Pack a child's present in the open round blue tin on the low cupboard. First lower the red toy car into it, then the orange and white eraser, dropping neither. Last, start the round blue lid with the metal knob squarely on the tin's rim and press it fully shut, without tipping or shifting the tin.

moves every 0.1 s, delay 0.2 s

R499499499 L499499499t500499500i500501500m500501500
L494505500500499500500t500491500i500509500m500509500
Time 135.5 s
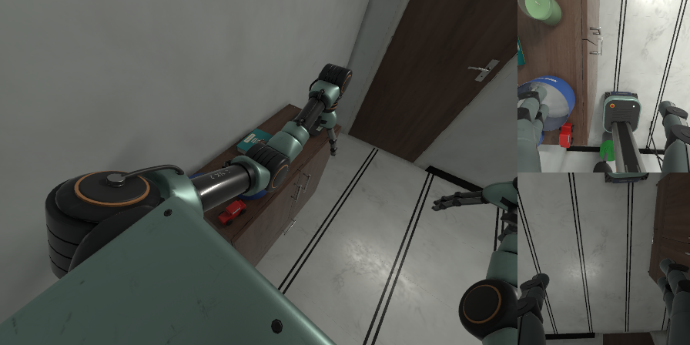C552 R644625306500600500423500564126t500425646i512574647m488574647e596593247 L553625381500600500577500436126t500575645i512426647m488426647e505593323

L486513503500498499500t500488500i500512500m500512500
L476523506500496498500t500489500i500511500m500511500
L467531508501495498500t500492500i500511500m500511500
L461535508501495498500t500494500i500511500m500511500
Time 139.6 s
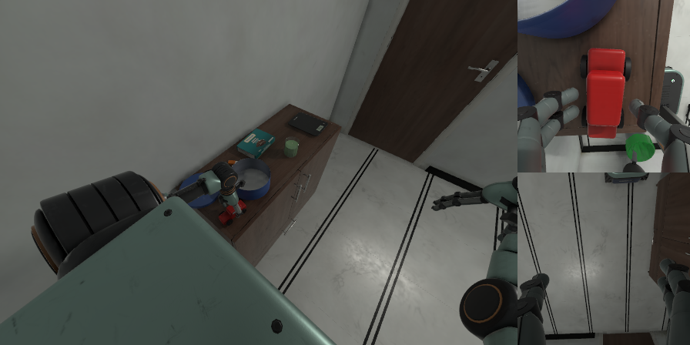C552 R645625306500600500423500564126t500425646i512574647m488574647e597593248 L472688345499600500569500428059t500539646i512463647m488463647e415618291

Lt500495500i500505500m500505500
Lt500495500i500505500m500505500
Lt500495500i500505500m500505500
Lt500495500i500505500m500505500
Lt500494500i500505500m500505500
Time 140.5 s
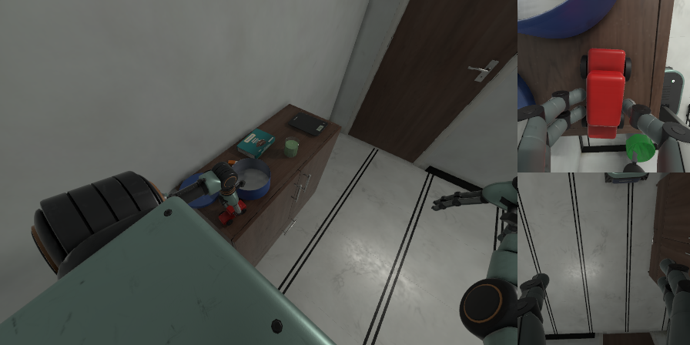C552 R645625306500600500423500564126t500425646i512574647m488574647e597593248 L472688345499600500569501428037t500527646i512473647m488473647e415618291

Lt500492497i500506498m500506498
Lt500484494i500511496m500511496
Lt500479492i500516495m500516495
hold
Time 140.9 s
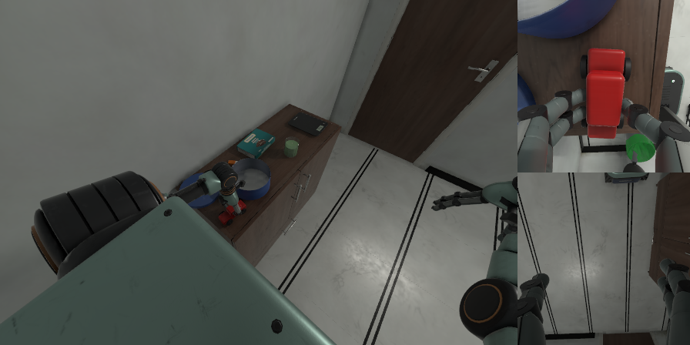C552 R645625306500600500423500564126t500425646i512574647m488574647e597593248 L472688345499600500569501428033t500525645i512475647m488475647e415618291

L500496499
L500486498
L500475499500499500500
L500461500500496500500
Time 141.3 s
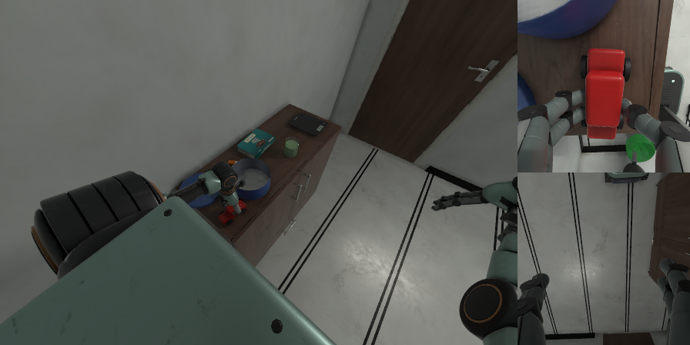C552 R645625306500600500423500564126t500425646i512574647m488574647e597593248 L472686345499600500569501428032t500525645i512475646m488475646e414617292

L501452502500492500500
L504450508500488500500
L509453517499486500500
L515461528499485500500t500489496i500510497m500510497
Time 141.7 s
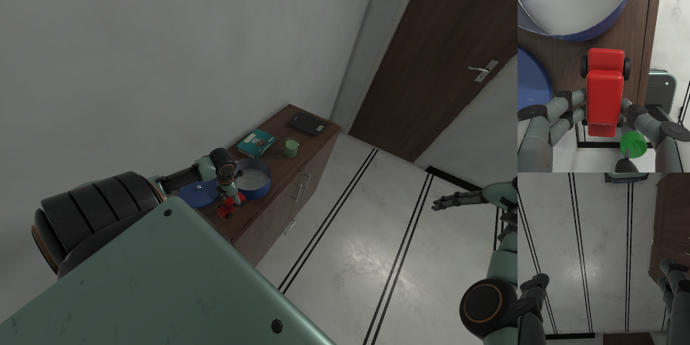C552 R645625306500600500423500564126t500425646i512574647m488574647e597593248 L473667347499600501577501436014t500514642i512483644m488483644e407605303

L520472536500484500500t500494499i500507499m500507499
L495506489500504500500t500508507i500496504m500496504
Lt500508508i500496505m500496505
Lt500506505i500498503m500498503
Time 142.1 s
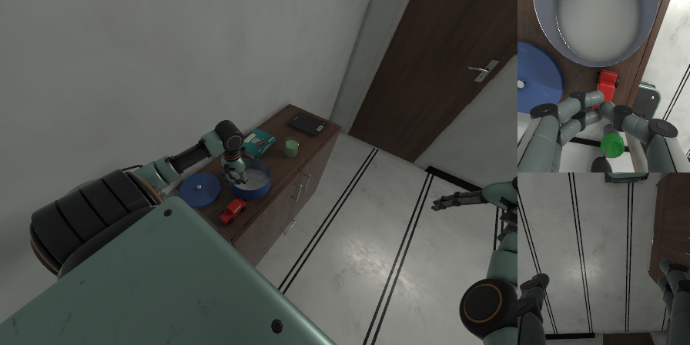C552 R644626306500600500423500564126t500425646i512574647m488574647e596593247 L476658354499600500585501447000t500505640i512492643m488492643e411605308

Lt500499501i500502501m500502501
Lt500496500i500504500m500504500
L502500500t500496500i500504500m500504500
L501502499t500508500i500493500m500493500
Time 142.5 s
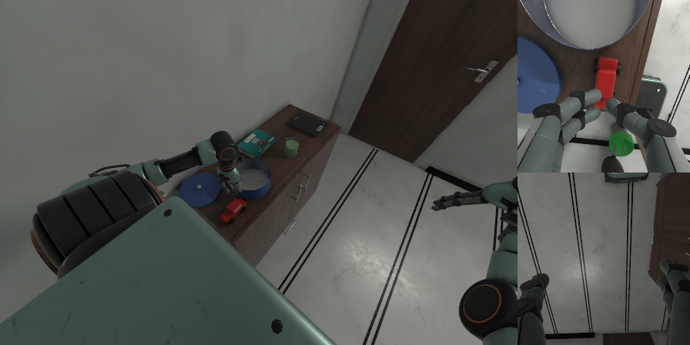C552 R645625306500600500423500564126t500425646i512574647m488574647e597593248 L475660351499600500582500442002t500509645i512490646m488490646e408603308

L498509495500501500500t500518500i500484500m500484500
L496517492500502500500t500525500i500477500m500477500
L496521492501503500500t500523500i500477500m500477500
L497522493500504500500
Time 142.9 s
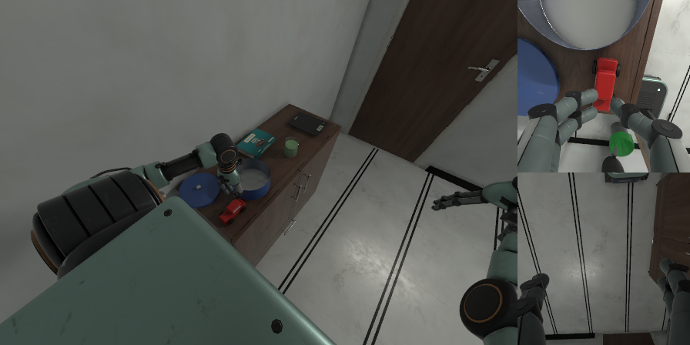C552 R645625306500600500423500564126t500425646i512574647m488574647e597593247 L474665350499600500581500441029t500524645i512478647m488478647e408605305

L497523494500503500500
L498523495500503500500
L498523495
L498523496
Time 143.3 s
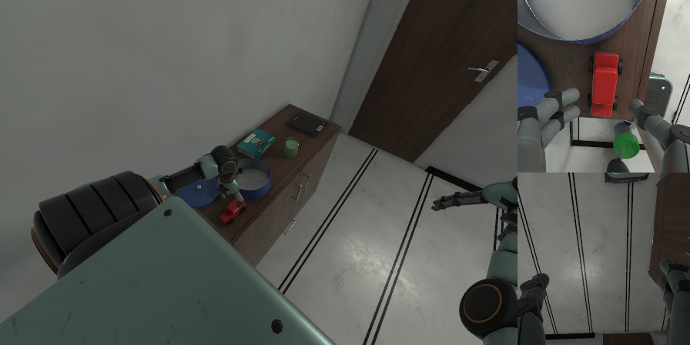C552 R645625306500600500423500564126t500425646i512574647m488574647e597593248 L473675348499600499578500437059t500539645i512463646m488463646e411612299

L498523496
L499521497
L500516499
L500511500
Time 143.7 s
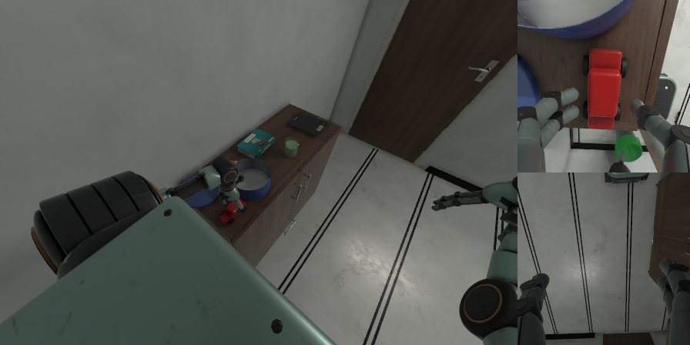C552 R645625306500600500423500564126t500425646i512574647m488574647e597593248 L472685347499600499577500437059t500539645i512462646m488462646e415618293

L500505499
hold
hold
Lt500498500i500502500m500502500
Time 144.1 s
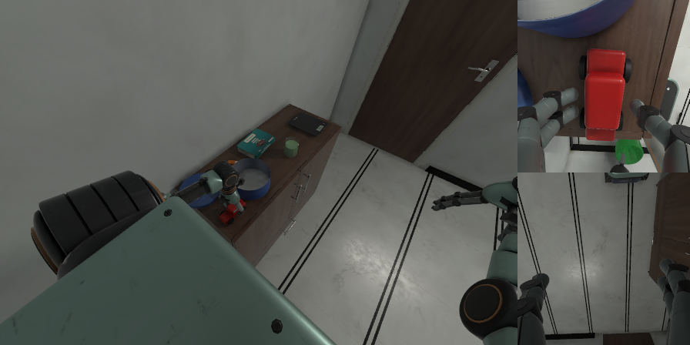C552 R645625306500600500423500564126t500425646i512574647m488574647e597593248 L472689347499600500577500437059t500539645i512462646m488462646e417619291

Lt500495500i500505500m500505500
hold
Lt500495500i500505500m500505500
Lt500495500i500505500m500505500
Lt500495500i500505500m500505500
Lt500495500i500505500m500505500
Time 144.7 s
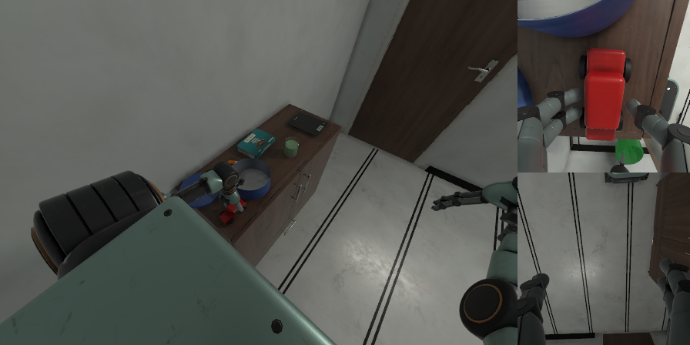C552 R645625306500600500423500564126t500425646i512574647m488574647e597593248 L472689347499600500577500437048t500533645i512468646m488468646e416619291

Lt500495500i500505500m500505500
Lt500495500i500505500m500505500
Lt500495500i500505500m500505500
Lt500495499i500504499m500504499
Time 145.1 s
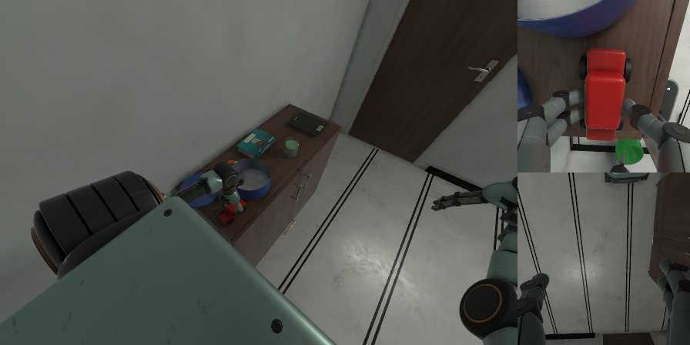C552 R645625306500600500423500564126t500425646i512574647m488574647e597593248 L472689347499600500577500437037t500528645i512473647m488473647e417619291

Lt500495498
Lt500493498i500505499m500505499
hold
Lm500505499
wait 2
Lt500492498i500507498m500507498
hold
Lt500490497i500508498m500508498
hold
Lt500489497i500509498m500509498
hold
L500497499t500487497i500510498m500510498
L500487499t500486496m500511498
L500474499i500511497m500511497
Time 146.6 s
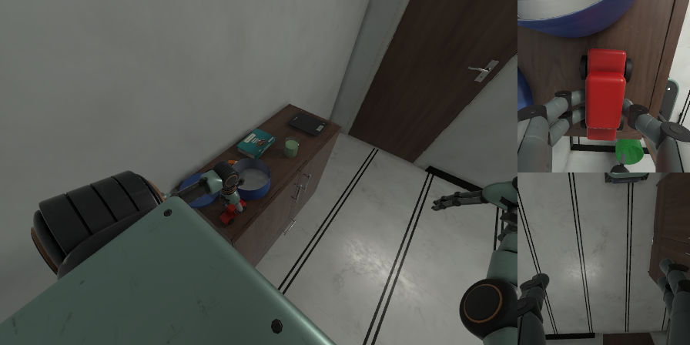C552 R645625306500600500423500564126t500425646i512574647m488574647e597593248 L472689347499600500578500437033t500525645i512475646m488475646e416619291

L500460498500497500500t500485495i500512497m500512497
L500450499500493500500t500484494i500513496m500513496
L502446503500490499500
L505448510500489500500t500483494i500514496m500514496
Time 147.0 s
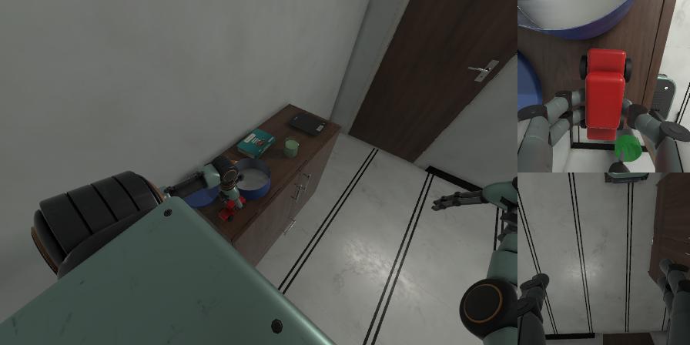C552 R645625306500600500423500564126t500425646i512574647m488574647e597593248 L473676346499600500579500439033t500525645i512475647m488475647e409610299

L513460524500488500500
L520475536500487500500t500481493i500515495m500516495
L525487543500486500500
L526494545500486500500t500480493i500517495m500517495
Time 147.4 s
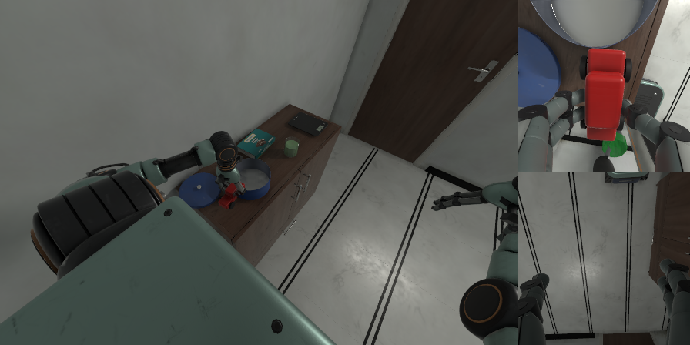C552 R645625306500600500423500564126t500425646i512574647m488574647e597593248 L477657354500600500589500454033t500525645i512475647m488475647e414607310

L526498544500487500500t500479492
L526500543501488500500
L524506539501490500500
L518511531501493501500
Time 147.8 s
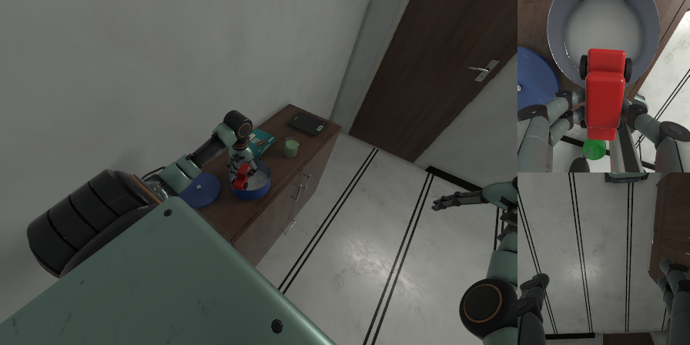C552 R645625306500600500423500564126t500425646i512574647m488574647e596593247 L487655374500600499596499473032t500525645i512475646m488475647e440616317

L511515520501495501500
L505516509502497500500
L501511503
hold
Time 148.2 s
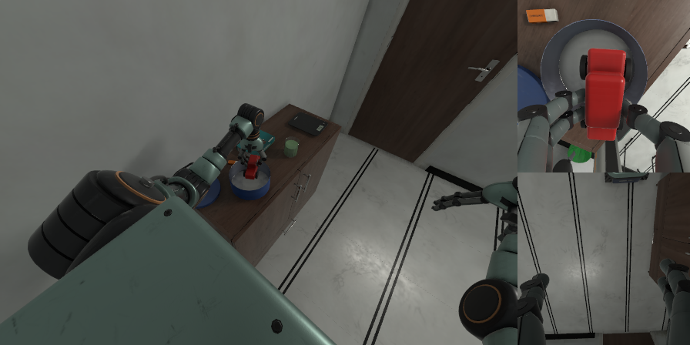C552 R644625306500600500423500564126t500425646i512574647m488574647e596593247 L494661386500600498599500483032t500525645i512475646m488475647e452616320

L499499498
hold
L500500499
L500507500500499501500
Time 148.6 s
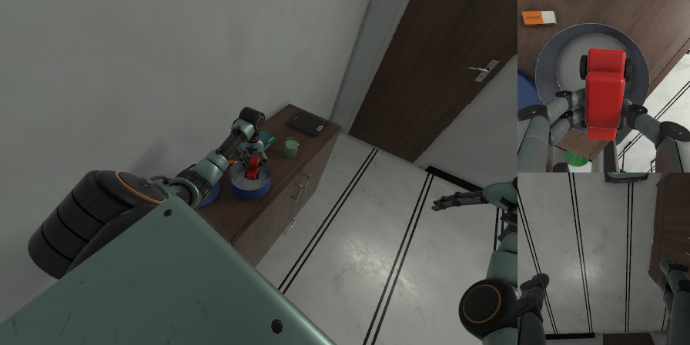C552 R645625306500600500423500564126t500425646i512574647m488574647e597593247 L494663387500600500599500483032t500525645i512475646m488475647e453617320

L500516500
L500523500
L500528499500500500500
L500531498
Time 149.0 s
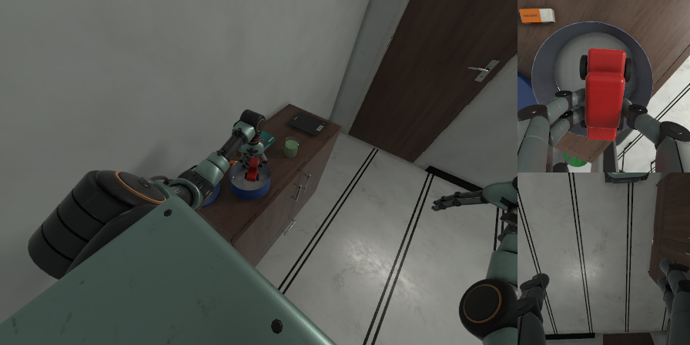C552 R645625306500600500423500564126t500425646i512574647m488574647e596593247 L494668388499600500599501484032t500525645i512475646m488475647e454618319

L500529498
L500526498
L499520499
L499514499
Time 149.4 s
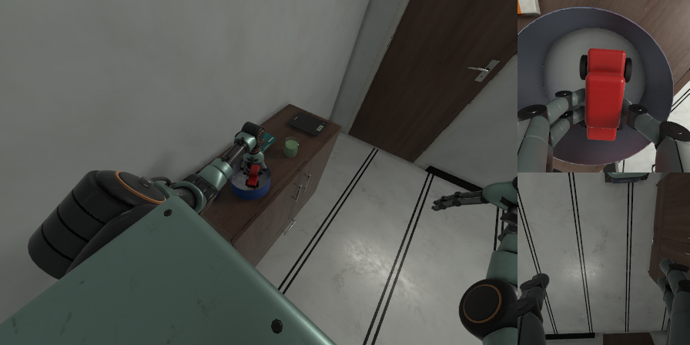C552 R645625306500600500423500564126t500425646i512574647m488574647e596593247 L494682388499600499599501484032t500525645i512475646m488475647e458619317

L500508499
L501503499
hold
hold
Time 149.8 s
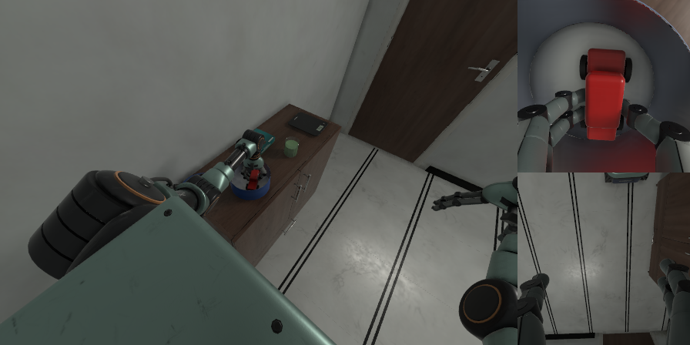C552 R645625306500600500423500564126t500425646i512574647m488574647e596593247 L494688388499600499599501484032t500525645i512475646m488475647e459619317

hold
hold
hold
hold
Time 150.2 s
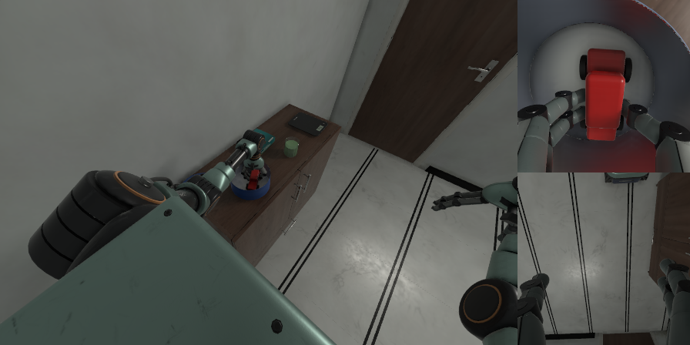C552 R645625306500600500423500564126t500425646i512574647m488574647e597593248 L494688388499600500599501484032t500525645i512475646m488475646e459619318

hold
Lt500487496i500510497m500511497
L500499498t500498500i500502500m500502500
Lt500501500i500499500m500499500
L500498498t500502500i500498500m500498500
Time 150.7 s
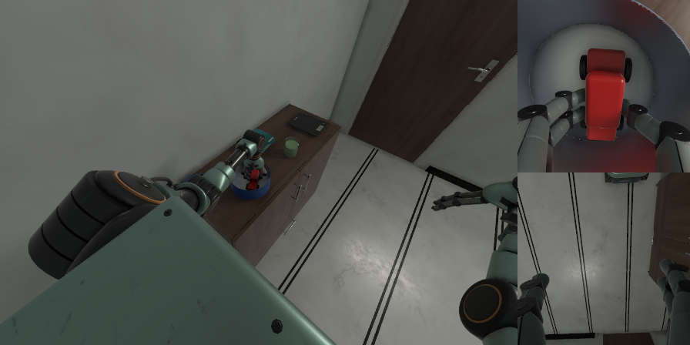C552 R645625306500600500423500564126t500425646i512574647m488574647e597593248 L494687388499600500599501484033t500525645i512475646m488475647e459619318

L499498498t500503500i500497500m500497500
L499495499t500506500i500494500m500494500
L499487499t500506500i500495500m500495500
L499478498500501500500m500497500
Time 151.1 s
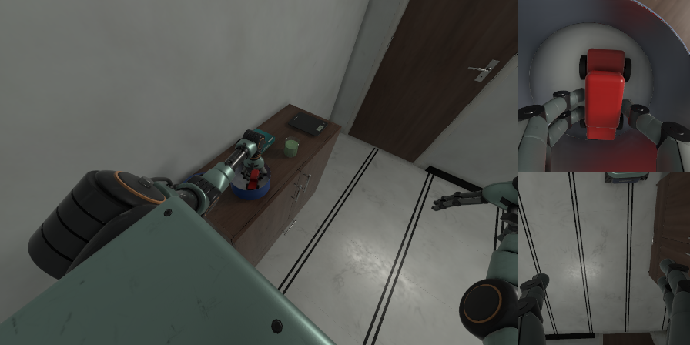C552 R645625306500600500423500564126t500425646i512574647m488574647e596593247 L494687388499600499599501484039t500528646i512472647m488472647e459619317

L500464498500505500500i500499500
L500453499500511499500
L498447501500521499500
L495446504500531499500
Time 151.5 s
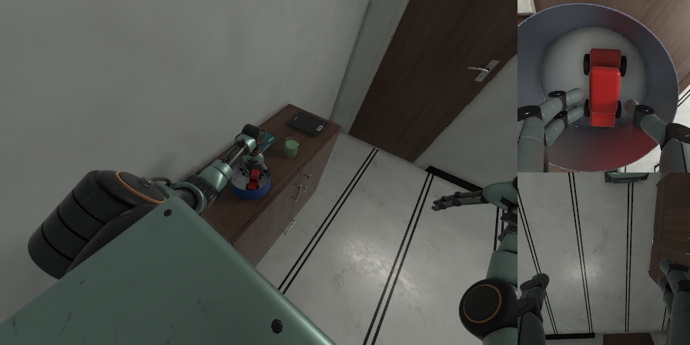C552 R645625306500600500423500564126t500425646i512574647m488574647e596593247 L494675388499600500598501479048t500533646i512468647m488468647e455618319

L489449511501537499500
L481456519501540499500
L474468528501543499500
L468479534502545498500
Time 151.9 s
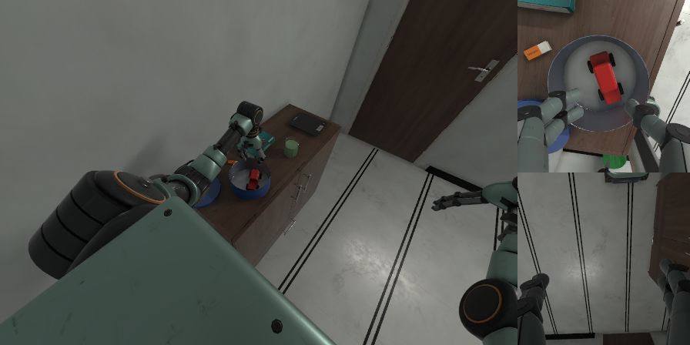C552 R645625306500600500423500564126t500425646i512574647m488574647e596593248 L491653392501600501577500436048t500533646i512468647m488468647e449611325

L466489536503543499500
L464495538503540499500
L467499534503533500500
L472499530503526500500
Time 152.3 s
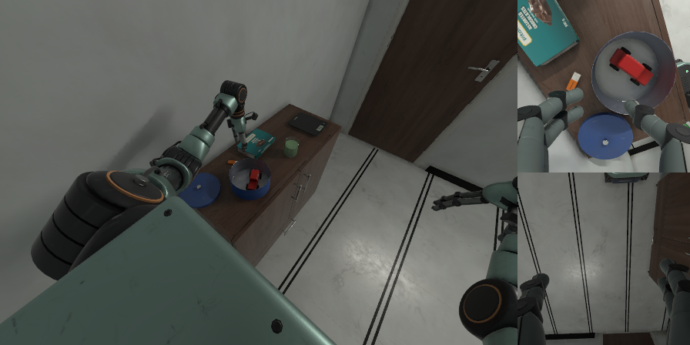C552 R645625306500600500423500564126t500425646i512574647m488574647e597593247 L477646407504600502523501403048t500533646i512468647m488468647e446601333

L479498522503518500500
L486498515502511500500
L492499507
hold
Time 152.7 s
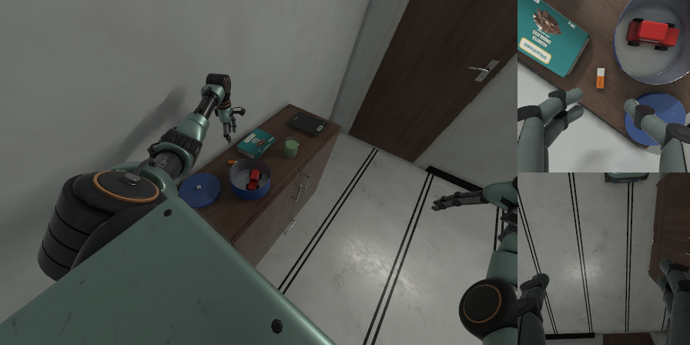C552 R645625306500600500423500564126t500425646i512574647m488574647e597593247 L466646419506600503489504401048t500533646i512468647m488468647e448592339

L500499498501500501500
hold
L501498497
hold
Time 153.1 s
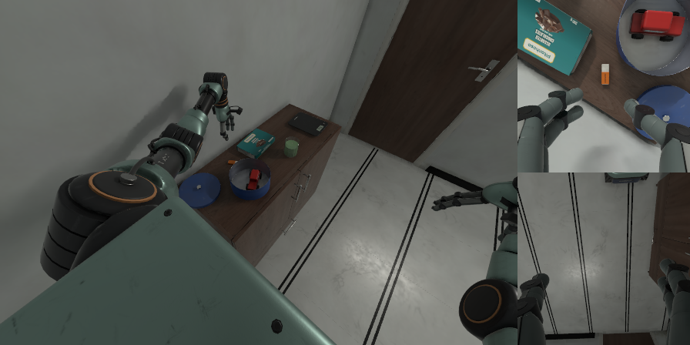C552 R645625306500600500423500564126t500425646i512574647m488574647e597593247 L464646421506600504486505401048t500533646i512468647m488468647e449592339

hold
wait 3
L500498497
hold
hold
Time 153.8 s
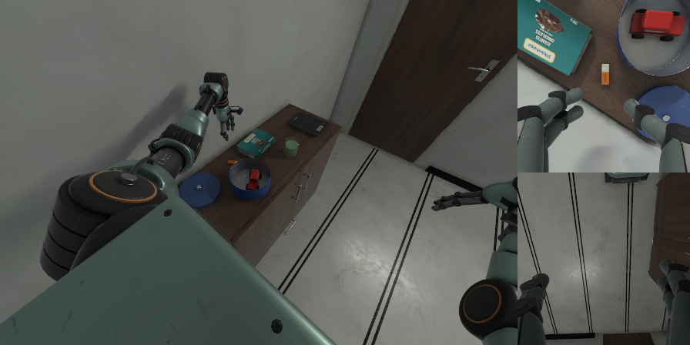C552 R645625306500600500423500564126t500425646i512574647m488574647e597593247 L465646421505600504487505401048t500533646i512468647m488468647e449592339

L500499497
R500503498e501501501 L500502497e503502501
R500509498e501507501 L500507498e503508501
R500515498e501514501 L500514498e504514502
R500520498e501518501 L500520498e504519501
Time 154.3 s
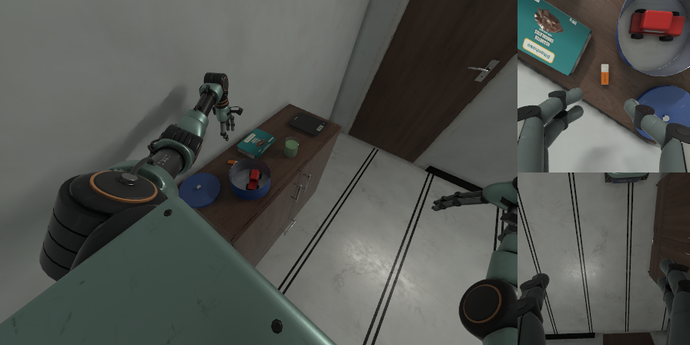C552 R645626306500600500423500564126t500425646i512574647m488574647e597594247 L465646420505600504487505401048t500533646i512468647m488468647e449593339

R500525498e500521500 L500524498e504520501
R500525498e500520500 L500524498e504520501
R500521498e500518501 L500520497e503519501
R499517498e501517501 L500517497e503518501
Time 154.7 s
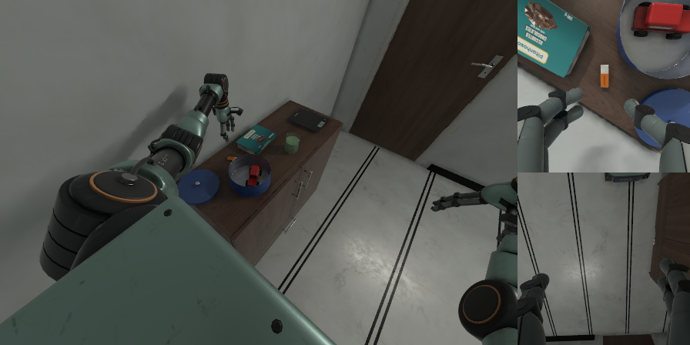C552 R645627306500600500423500564126t500425646i512574647m488574647e596595247 L465648420505600504487505401048t500533646i512468647m488468647e449594339

R499517498e501517501 L500516498e503517502
R500519498e501518501 L500518498e504518502
R500520498e501518501 L500519498e503519501
R500519498e501518501 L500518498e503519501
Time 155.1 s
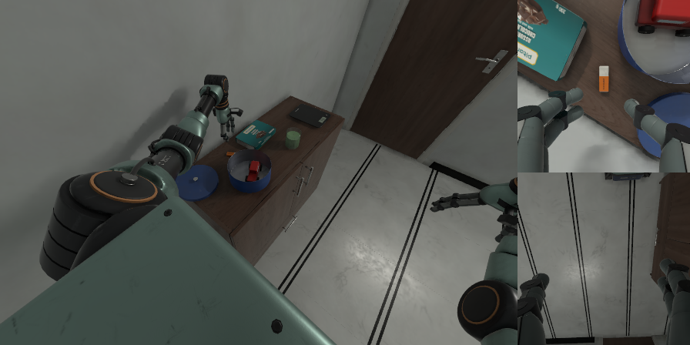C552 R645627306500600500423500564126t500425646i512574647m488574647e596595247 L465648421505600504487505401048t500533646i512468647m488468647e449594339

R500518498e501518501 L500517498e503519501
R500519498e501518501 L500518498e503519501
R500520498e501518501 L500519498e503519501
R499520498e501518501 L500519498e503519501
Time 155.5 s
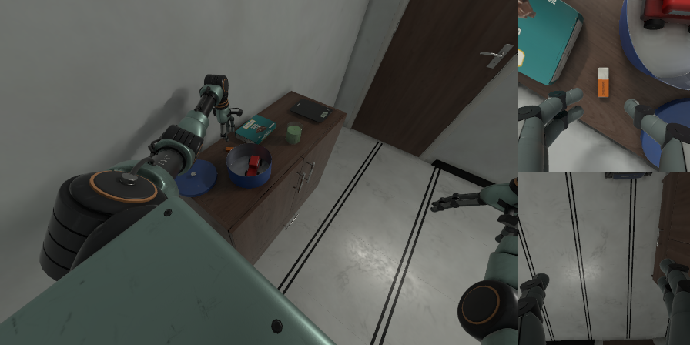C552 R645627306500600500423500564126t500425646i512574647m488574647e596595247 L465648421505600504487505401048t500533646i512468647m488468647e449594339

R500517498e501517502 L500516498e503519501
R500511499e502514502 L500510498e502516502
L500503498
L500499498
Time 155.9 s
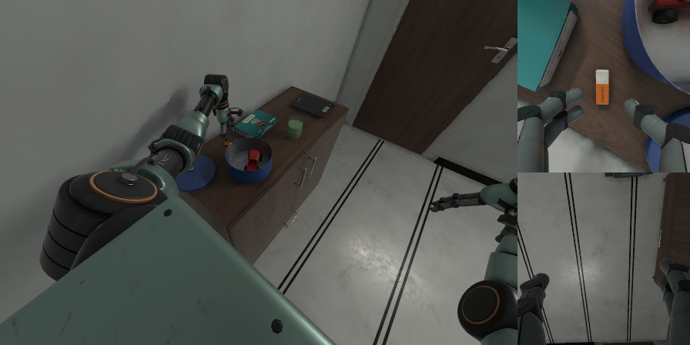C552 R645626306500600500423500564126t500425646i512574647m488574647e597594247 L465647421505600504487505401048t500533646i512468647m488468647e449593339

hold
hold
R500501498
L500500498t500496500i500504500m500504500
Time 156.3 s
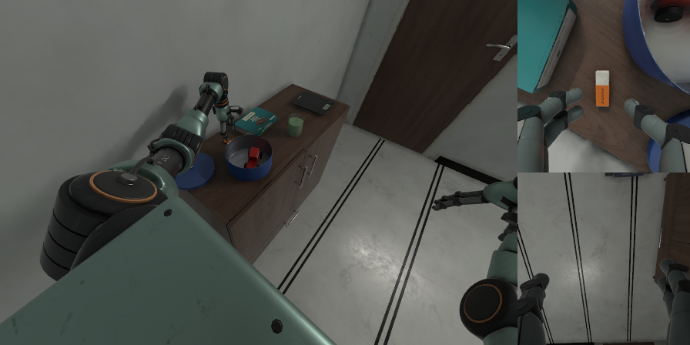C552 R645625306500600500423500564126t500425646i512574647m488574647e597593248 L465646421505600504487505401048t500533646i512468647m488468647e449592339

L500508499500499500500t500495500i500505500m500505500
L500518501500497500500t500495500i500505500m500505500
L500524501501496500500t500494499i500505499m500505499
L500527501501497500500t500498500i500502500m500502500
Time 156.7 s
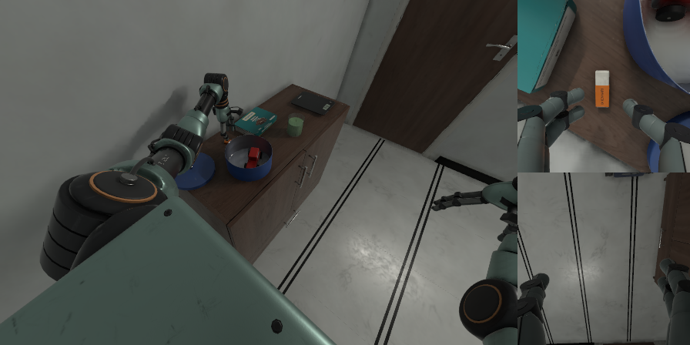C552 R645625306500600500423500564126t500425646i512574647m488574647e597593247 L465649421505600504488504401041t500530646i512471647m488471647e450592339

L499522500
L501514498
L500507497t500501500
hold
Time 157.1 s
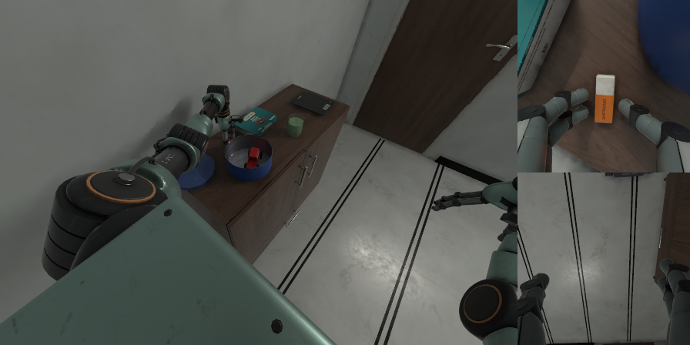C552 R645625306500600500423500564126t500425646i512574647m488574647e597593247 L465659422505600504491505401036t500527645i512474647m488474647e453591340

L500506499
R499499501 Lt500504502
hold
Lt500500502i500503500m500504500
